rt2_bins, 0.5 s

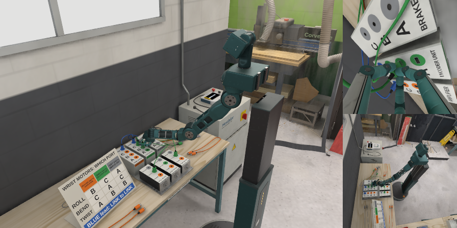R 679 102 144, 52 3 -85, -41 88 -22, 10, tips 0 -19 151, -2 -1 147, -16 10 151. Base. Camera -475 1187 1252, 56 -68 -48, -78 -63 -2

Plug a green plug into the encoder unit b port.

0 128 128 125 128 128 128 255 128 128 128 128 128 128 128 128 129 128 128 128
